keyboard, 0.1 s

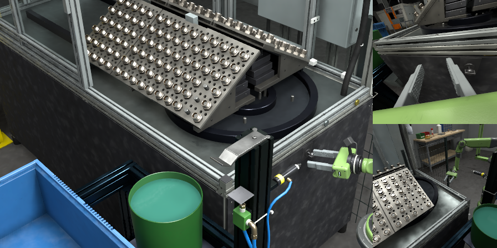R 378 1189 1437, -85 19 49, 48 -8 87, 52. Camera 1351, -2 58 81, 100 4 0

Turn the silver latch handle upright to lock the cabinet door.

> d13 f12 w11 i1 e4 j1
